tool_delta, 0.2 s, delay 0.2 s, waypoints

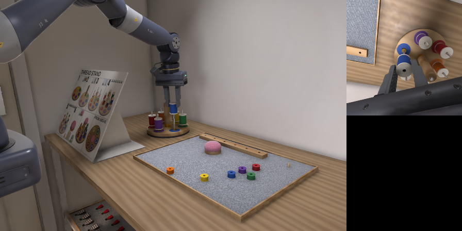R -11 205 988, 3 100 7, -93 0 38, 30. Base. Camera 333, -1 25 97, 100 5 0

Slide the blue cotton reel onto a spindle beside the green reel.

R501500508500501501495 B500501500
